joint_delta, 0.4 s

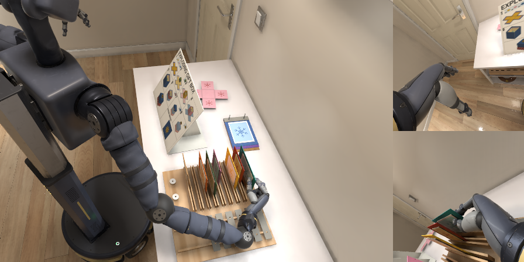R joints -12 42 39 48 139 -76 -21, 382 -607 100, 58 82 0, 81 -58 7, 0, tips 15 39 124, 24 52 126, 9 52 124, -10 40 63, -21 39 57. L joints 61 124 -40 142 102 -59 30, 317 374 342, 0 0 -100, -100 0 0, 96, tips 15 12 123, 21 -106 124, 4 -106 125, -13 -107 122, -28 -104 102. Torso joints 719. Base. Camera -168 -729 1002, 50 38 -78, 66 -75 6

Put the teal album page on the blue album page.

R496500503507501503504500t505535481i493480490m496487492r500500496l500501497 B500500500
